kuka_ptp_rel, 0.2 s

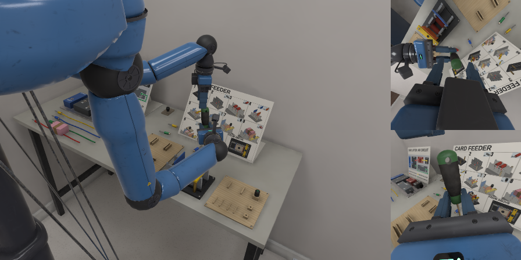R joints 13 2 89 74 -53 97, 606 -163 209, 76 61 -22, 63 -77 6, 27. L joints -34 56 54 0 -110 159, 602 -140 324, 0 0 -100, 82 57 0, 56. Torso joints 838. Base. Camera -264 -582 855, 73 39 -57, 50 -86 5

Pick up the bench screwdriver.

R: PTP_REL {A1 -2.20, A2 -1.86, A3 -0.26, A4 6.63, A5 4.80, A6 -3.08}
R: GRIP(0.0)
L: PTP_REL {A1 -0.01, A2 0.03, A3 -0.08, A4 0.00, A5 0.04, A6 0.01}
